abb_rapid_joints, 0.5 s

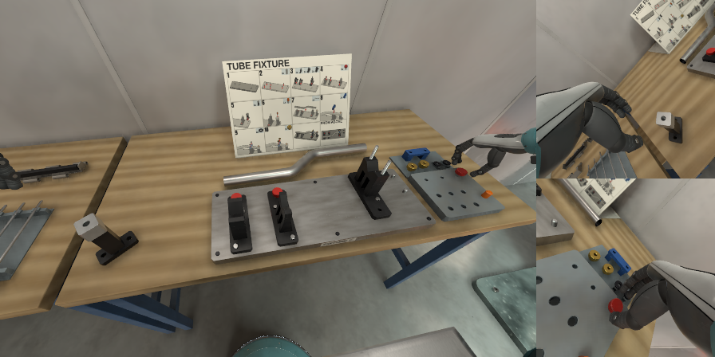R joints 73 77 -74 45 122 -55 -55, 479 -668 910, 1 0 -100, 98 18 1, 39, tips 15 20 124, 22 74 125, 4 74 125. L joints 143 93 -108 131 88 -79 30, 396 360 1098, 0 0 -100, -98 17 0, 47, tips 15 -16 125, 24 -77 126, 6 -78 125. Torso joints 284. Base. Camera 155 -13 1337, 66 -11 -75, -17 -99 0
T_ROB_R: MoveAbsJ [73.4,76.7,-73.7,44.7,122.2,-55.2,-55.2], vmax, fine, tool0;
T_ROB_R: g_MoveTo 39.0;
T_ROB_R: Set_thumb [15.2,20.0,124.3];
T_ROB_R: Set_index [21.5,73.7,125.5];
T_ROB_R: Set_middle [3.7,74.3,124.9];
T_ROB_L: MoveAbsJ [143.1,93.3,-108.0,131.3,87.9,-79.0,29.9], vmax, fine, tool0;
T_ROB_L: g_MoveTo 46.6;
T_ROB_L: Set_thumb [15.0,-15.9,124.5];
T_ROB_L: Set_index [23.8,-77.4,125.7];
T_ROB_L: Set_middle [6.2,-77.6,125.1];
Set_torso [284.1];
Set_base [0.0,0.0,0.0];

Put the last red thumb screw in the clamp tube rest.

T_ROB_R: MoveAbsJ [70.6,75.9,-73.3,43.6,124.8,-53.6,-57.4], vmax, fine, tool0;
T_ROB_R: g_MoveTo 22.5;
T_ROB_R: Set_thumb [15.3,27.4,124.3];
T_ROB_R: Set_index [21.5,63.7,125.5];
T_ROB_R: Set_middle [3.8,66.3,124.9];
T_ROB_L: g_MoveTo 47.3;
T_ROB_L: Set_thumb [15.2,-15.1,124.5];
T_ROB_L: Set_middle [6.2,-77.7,125.1];
